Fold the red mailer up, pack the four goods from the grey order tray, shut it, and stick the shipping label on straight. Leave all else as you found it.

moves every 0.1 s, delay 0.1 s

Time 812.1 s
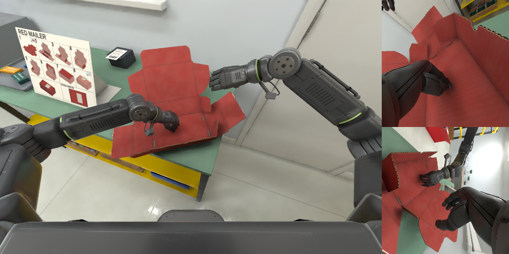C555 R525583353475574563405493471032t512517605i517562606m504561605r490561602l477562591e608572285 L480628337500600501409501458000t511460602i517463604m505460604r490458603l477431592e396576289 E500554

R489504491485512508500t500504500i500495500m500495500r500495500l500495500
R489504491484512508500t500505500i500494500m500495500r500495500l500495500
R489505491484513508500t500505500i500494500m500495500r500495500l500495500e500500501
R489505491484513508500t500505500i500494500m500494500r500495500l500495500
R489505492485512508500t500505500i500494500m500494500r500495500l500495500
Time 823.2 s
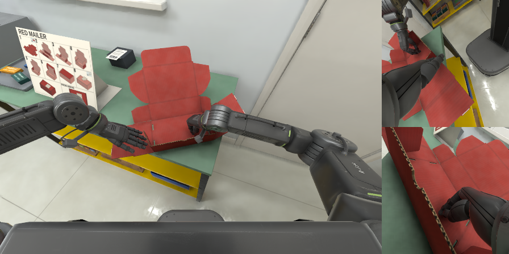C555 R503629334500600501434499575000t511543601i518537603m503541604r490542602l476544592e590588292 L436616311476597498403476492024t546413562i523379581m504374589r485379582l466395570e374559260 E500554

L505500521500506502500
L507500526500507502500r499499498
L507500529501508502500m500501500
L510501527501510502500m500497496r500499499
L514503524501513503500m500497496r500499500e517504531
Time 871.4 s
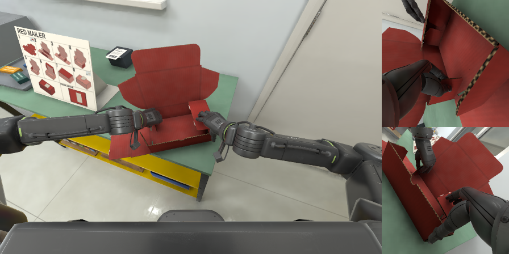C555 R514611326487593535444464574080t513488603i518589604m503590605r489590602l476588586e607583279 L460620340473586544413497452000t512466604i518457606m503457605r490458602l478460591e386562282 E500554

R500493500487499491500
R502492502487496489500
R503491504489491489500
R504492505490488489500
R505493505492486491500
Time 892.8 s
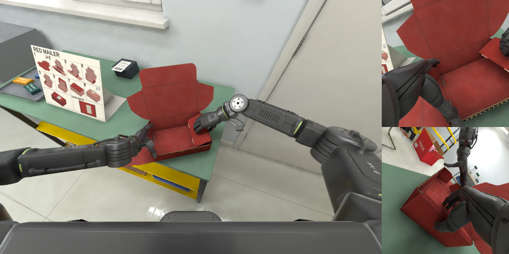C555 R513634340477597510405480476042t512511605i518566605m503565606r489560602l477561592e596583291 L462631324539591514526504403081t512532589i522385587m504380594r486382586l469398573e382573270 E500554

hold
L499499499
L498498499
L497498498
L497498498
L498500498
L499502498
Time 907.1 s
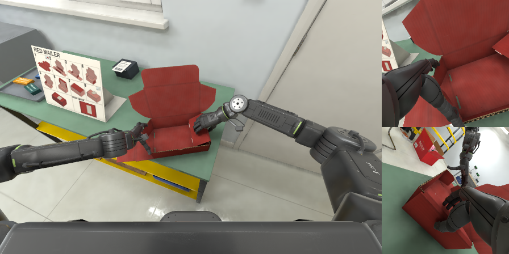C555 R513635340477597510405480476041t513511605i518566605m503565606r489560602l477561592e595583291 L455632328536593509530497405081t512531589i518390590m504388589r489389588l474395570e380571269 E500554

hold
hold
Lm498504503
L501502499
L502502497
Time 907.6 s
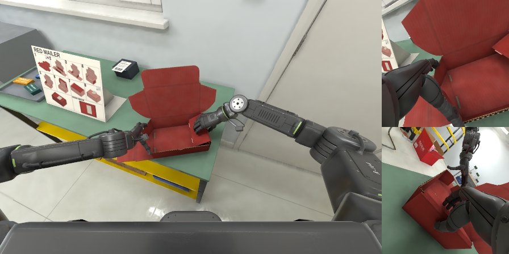C555 R513635340477597510405480476041t513511605i518566605m503565606r489560602l477561592e595583291 L455632328536593509530498405081t512531589i518390590m503389590r489389588l474395570e380571269 E500554

L503503495
L504504494
L505504494m500504502
L506503494
L506503494
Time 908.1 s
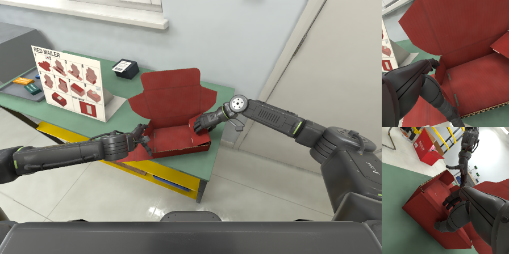C555 R513635340477597510405480476041t513511605i518566605m503565606r489560602l477561592e595583291 L456633326536593509530498405081t512531589i518390590m504389590r489389588l474395570e381572269 E500554

hold
hold
Lm497505503
hold
hold
R500501500500501498500
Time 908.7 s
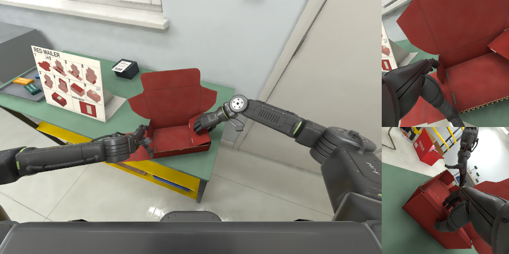C555 R513635340477597510405480476041t513511605i518566605m503565606r489560602l477561592e595583291 L458633325536593509529498404081t512531589i518390590m504389590r489389588l474395570e381573270 E500554

R500502500500501496500 Lm497505504
R500503500500502495500
R500503500500502494500 Lm497506504
R500504501500502494500
R499503501500502494500 Lm496506503
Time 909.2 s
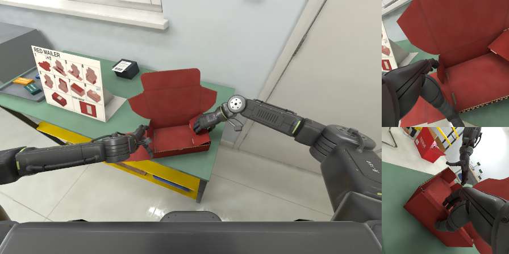C555 R514636340483598511403485479040t512512605i518565605m503564605r489560602l477561592e595582292 L458633325536593509529498404081t512531589i518390590m504389591r489389588l474395570e381573270 E500554

R499504501500502494500
R499503500500502494500 Lm500500499
R499502499 L501499499500500500500m502497498
Lm502496498
R500501499500501499500 Lm502497498
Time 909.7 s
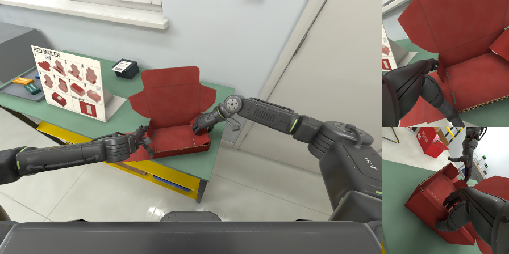C555 R513637340490599511402492481039t513513605i518565605m503564605r489560602l477561592e594581294 L458634325537593508530497405081t512531589i518390590m502392592r489389588l474395570e381573270 E500554

hold
hold
hold
L500501498
L500502498
L501504496
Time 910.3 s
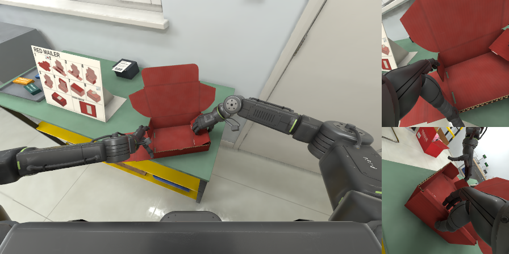C555 R513637340491599511402493482039t512513605i518565605m503564605r489560602l477561592e593581294 L458634325537593508530497405081t512531589i518390590m503390590r489389588l474395570e381573270 E500554

L501504496
L501504495m501500501
L501503495i499500500e500499502
L501503495
L501502496
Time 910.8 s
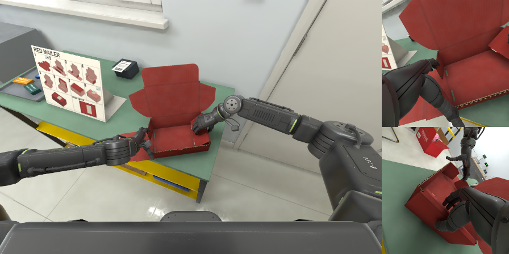C555 R513637340491599511402493482039t512513605i518565605m503564605r489560602l477561592e593581294 L458636323537593508530497405081t512531589i518390590m503388590r489389588l474395570e381573269 E500554

L501501497m501502501
hold
hold
Lm501503502
Li499499499
hold
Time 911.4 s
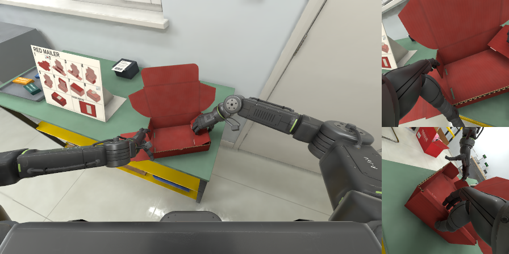C555 R513637340491599511402493482039t512513605i518565605m503564605r489560602l477561592e594581294 L458636322536593508530497405081t512531589i518390590m503388590r489389588l474395570e381573270 E500554

L501497499i498499499
L501492499
L500488501m501503501
L500486503m501503501
L500486505
L500487507
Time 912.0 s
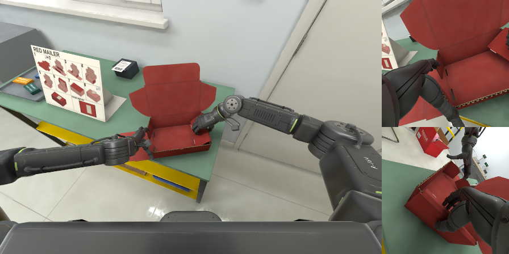C555 R513637340491599511402493482040t512512605i518565605m503564605r489560602l477561592e594581294 L458633323536593508530497405081t512531589i518391591m503390591r489389588l474395570e381572270 E500554

L501489509i498497498
L501491509
L502494509i498496497
L502498508m503501501
L502500506
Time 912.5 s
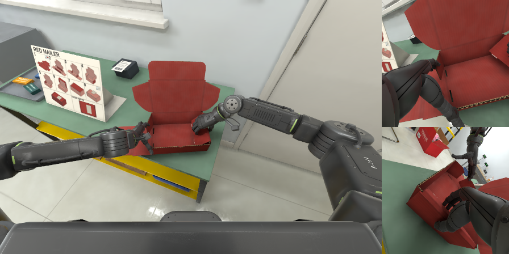C555 R513637340491599511402493482040t513512605i518565605m503564606r489560602l477561592e594581294 L458629326537593508529496405081t512531589i518391591m502390591r489389588l474395570e381570271 E500554

L501501503
Li498496497m504502501
Li498496496
hold
Lm504503501
hold
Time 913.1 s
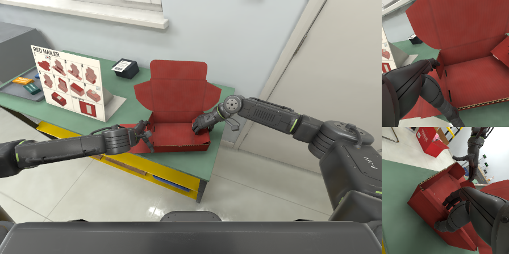C555 R513637340491599511402493482040t513512605i518565605m503564606r489560602l477561592e594581294 L459629328537593508530497405081t512531589i518391590m503389590r489389588l474395570e382571272 E500554

L500503496
L500506494i497496496
L499510491
L499512490i496496497m504504502
L498512490i496496497
L498511491
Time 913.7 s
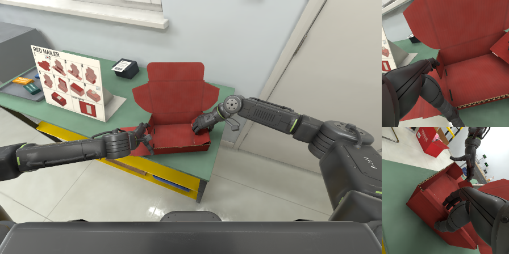C555 R513637340491599511402493482040t513512605i518566605m503564606r489560602l477561592e594581294 L458632326537593508529497404081t512531589i519390589m503389590r489389588l474395570e382572271 E500554

L499508494
L500507496i496497497
L500505498
L501505497i495497498
L501506496m503505503
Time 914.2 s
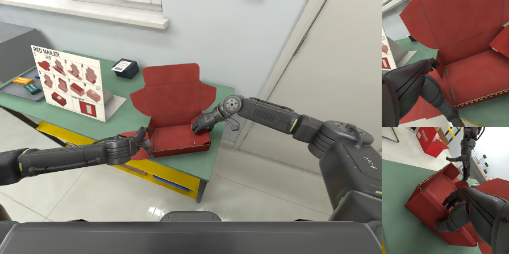C555 R513637340491599511402493482041t512512605i518566605m503565606r489560602l477561592e593581294 L458636324536593508529497404081t512531589i519389589m504388590r489389588l474395570e382574270 E500554

L501506495
L501505495i495499498
L501504496
L501503497m503506504
hold
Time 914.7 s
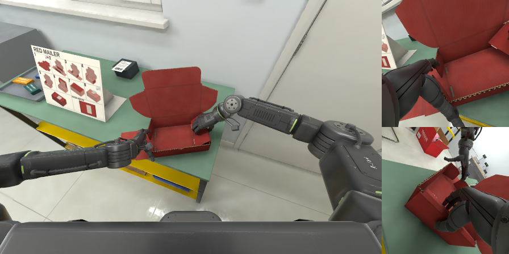C555 R513637340491599511402493482041t512512605i518566605m503565606r489560602l477561592e593581294 L458638322536593509530498404081t512531589i518390590m504389590r489389588l474395570e382575269 E500554

Li494498498
hold
hold
R500501499500501498500
R499502499499502497500
R499504500499502496500t501501500
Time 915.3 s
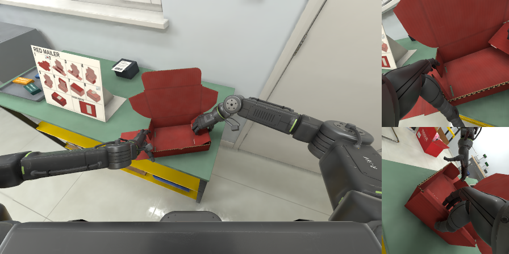C555 R513637340492599511402494482041t512512605i518566605m503565606r489560602l477561592e593581294 L458638322536593509529498404081t512531589i518390590m503389591r489389588l474395570e382575269 E500554

R499504500499503496500
R500505500499503496500
R499504500499502496500 Li494498498
R500503500499501497500
R500502500
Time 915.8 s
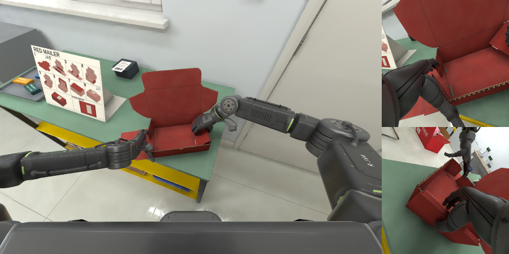C555 R513639340498600509401499486040t513512605i518565605m503564605r489561602l477561592e592580295 L458638322536593509529498404081t512531589i518390590m503389591r489389588l474395570e382575269 E500554

Rr500501500 Li493498497m503506503
hold
hold
R502501499t500505499i500497500m500499499
R504502500t500509499i500496500m500498499
R504502500t500508499
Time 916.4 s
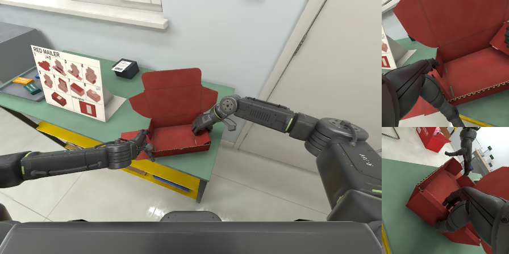C555 R513639341499600509401500486039t513512605i518565605m503564605r489561602l477561592e591580296 L458638322536593509529498404081t512531589i518390590m503389591r489389588l474395570e382575269 E500554

Ri500495500m500496500l500499500
Rt500506499i500493499m500495499
Rl500498500
Rt501506499i499493499m500496499
Rt501507499l500498500
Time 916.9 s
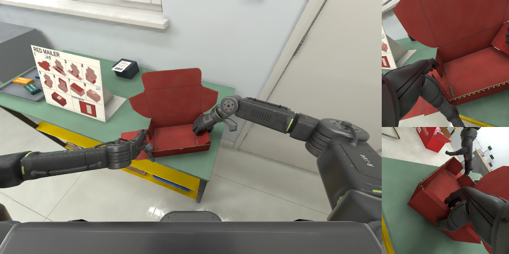C555 R514640341499600509401500486032t513517604i518562605m503562605r489561602l477560592e592580295 L458638322536593509529498404081t512531589i518390590m503389591r489389588l474395570e382575269 E500554

Rm500497500
Ri500495499
R501500499m500497500l500499500 Lm504506504
R503502499
R504503499
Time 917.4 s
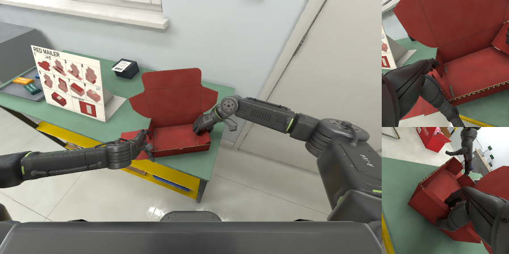C555 R514640341499600509401500486030t513518604i517561605m503560605r489561602l477558592e592580295 L458638322536593509529498404081t512531589i518390590m503389591r489389588l474395570e382575269 E500554

R504502499 Li494497497m505506503
Ri500494499m500496499l500499500
hold
Rt500504500
R502501500
hold
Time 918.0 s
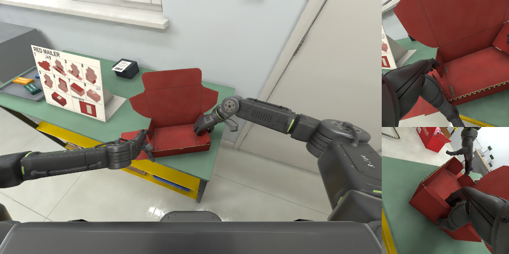C555 R515640341499600509401500486027t513520604i518560605m503560605r489561602l477557592e592580295 L458638322536593509529498404081t512531589i518390590m503389591r489389588l474395570e382575269 E500554

hold
R505502500t501509498i500492498m501495499r500499500
R507502501t501512497i500491498
R507502501t501512497i500489498m501493499
R505502500m500493498r500499500l500499500 Li493496497
Rr500499500
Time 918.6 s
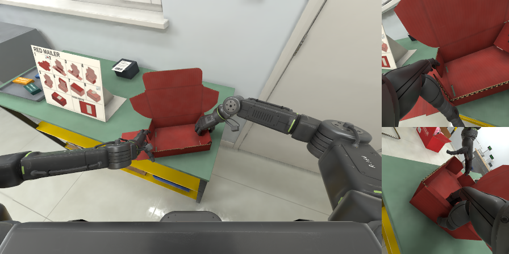C555 R517640341499600509401500486024t513523603i518559605m504559605r489561602l477557592e593580294 L458638322536593509529498404081t512531589i518390590m503389591r489389588l474395570e382575269 E500554

hold
Rr500499500
hold
R501501499t501505499i500495499m500497499 L501500499499499499500i493497496
R499502499t500499500i500499500m500499500 L502500500498497499500
Ri500501500m500501500r500502500l500501500 L504500500497494499500
Rt500499500i500502500m500502500r500503500l500502500 L505499501496492499500i493496496m506507503e506502511
